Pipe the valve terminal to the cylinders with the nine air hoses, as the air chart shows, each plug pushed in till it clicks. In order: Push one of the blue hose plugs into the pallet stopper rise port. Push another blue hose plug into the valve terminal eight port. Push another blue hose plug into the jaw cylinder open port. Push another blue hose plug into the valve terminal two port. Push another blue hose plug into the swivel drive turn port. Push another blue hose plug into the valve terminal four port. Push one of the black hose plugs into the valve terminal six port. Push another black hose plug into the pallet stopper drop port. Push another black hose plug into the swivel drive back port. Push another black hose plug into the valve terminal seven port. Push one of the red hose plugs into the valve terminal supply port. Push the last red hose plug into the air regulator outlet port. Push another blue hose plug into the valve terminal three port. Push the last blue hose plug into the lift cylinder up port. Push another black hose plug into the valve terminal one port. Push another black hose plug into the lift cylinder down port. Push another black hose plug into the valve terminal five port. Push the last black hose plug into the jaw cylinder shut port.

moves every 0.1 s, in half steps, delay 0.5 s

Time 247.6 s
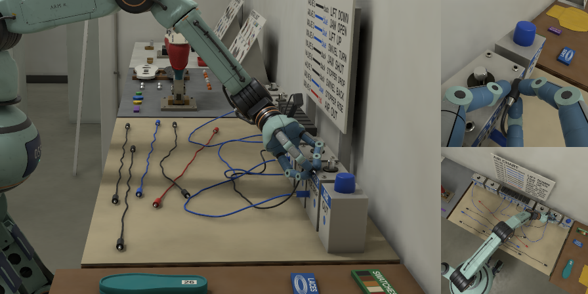C516 R546609607544538419411532467010t500487645i513507646m490507645e455528671

hold
Rt500518490i475486483m521486485
R500500500i475486482m522486484
R498500499t500519489i474486481m522485483
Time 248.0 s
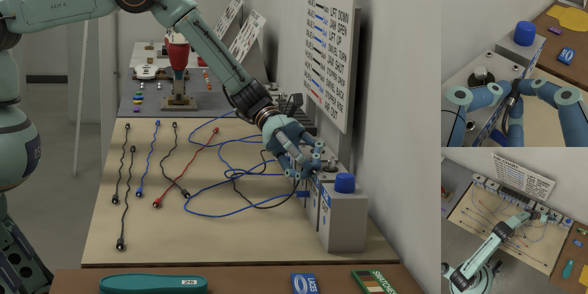C516 R546609607544538419411532467009t500487645i512506646m491507644e455527671

Ri474486481m522485483
R497498498t500514493i480489487m516489489
R494496498t500513493i482490488m515489490
R492494497497496501500
R490494496494492501500
R481492493492488505500
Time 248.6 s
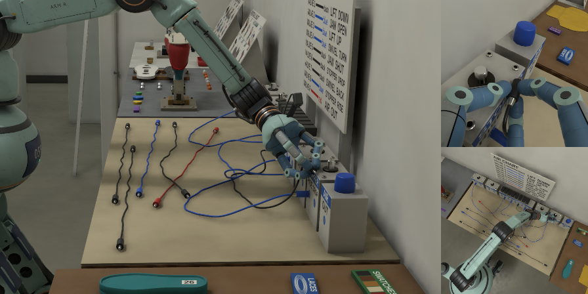C516 R546609607544538419411532467009t500487645i512506646m491507644e455527671

R472490487490484505500
R469490485484478507500
R469492485483472508500
R475498487483470508500
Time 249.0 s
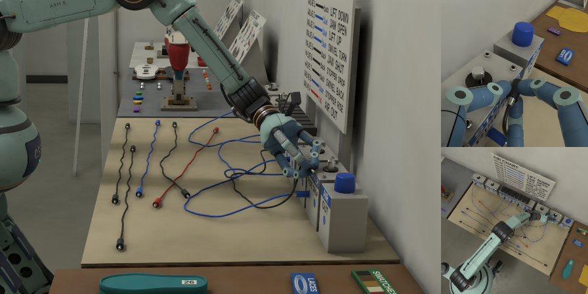C516 R545608607545538419412532465009t500487645i512506646m491507645e454525671

R479502484483472508500
R484508485480472509500t500515491i479489486m518488487
R485512486480470509500t500513493i482490489m516490490
R485516486483470508500t500514493i481489488m517489489
